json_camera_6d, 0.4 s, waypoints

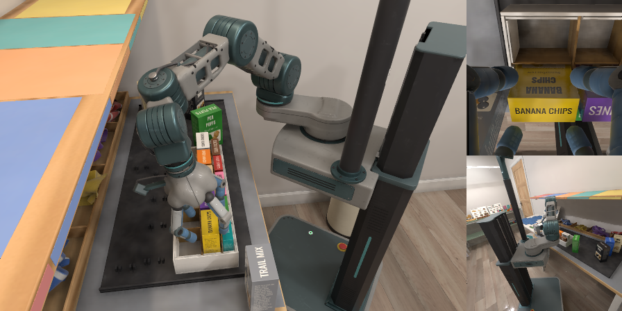R -61 142 738, 24 74 62, 59 -62 51, 78, tips 0 -49 157, 49 0 157, 0 49 157, -49 0 158. Base. Camera 704, -1 -79 -62
{"arm": {"position": [-0.061, 0.142, 0.738], "rotation": [-0.770, -0.247, 0.588, 0.592, -0.620, 0.515], "gripper": 0.078, "thumb": [0.000, -0.049, 0.157], "index": [0.049, 0.000, 0.157], "middle": [0.000, 0.049, 0.157], "ring": [-0.049, 0.000, 0.158]}, "base": [0.000, 0.000, 0.000]}

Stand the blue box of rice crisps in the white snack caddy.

{"arm": {"position": [-0.072, 0.089, 0.739], "rotation": [-0.546, -0.436, 0.715, 0.814, -0.478, 0.331], "gripper": 0.078, "thumb": [0.000, -0.049, 0.158], "index": [0.049, 0.000, 0.157], "middle": [0.000, 0.049, 0.157], "ring": [-0.049, 0.000, 0.158]}, "base": [0.000, 0.000, 0.000]}
